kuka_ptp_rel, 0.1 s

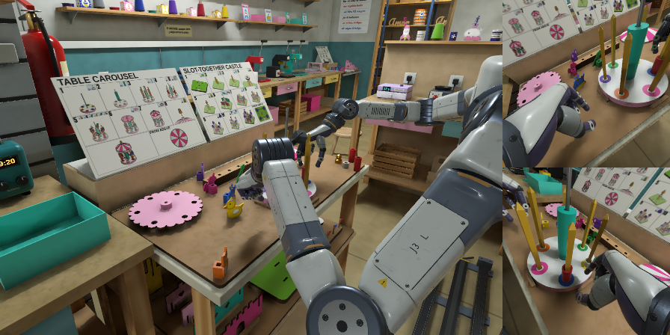R joints 56 51 -63 106 76 -51 25, 539 -116 86, -17 35 -92, 87 49 3, 25, tips 15 19 124, 15 75 126, 7 43 69, -10 40 61, -21 39 55. L joints 20 43 -18 120 54 -75 34, 505 188 87, -6 -37 -93, -98 18 0, 11, tips 15 -28 125, 15 -65 126, 6 -43 74, -10 -40 66, -22 -39 59. Torso joints 655. Base. Camera 106 754 471, 57 -72 -39, -78 -62 0

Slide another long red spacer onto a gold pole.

R: PTP_REL {A1 -0.72, A2 3.45, A3 1.47, A4 -0.28, A5 5.07, A6 -0.74, A7 -5.93}
R: GRIP(25.9)
L: PTP_REL {A1 -0.01, A2 0.00, A3 0.02, A4 -0.10, A5 0.06, A6 0.05, A7 -0.08}
L: GRIP(10.6)
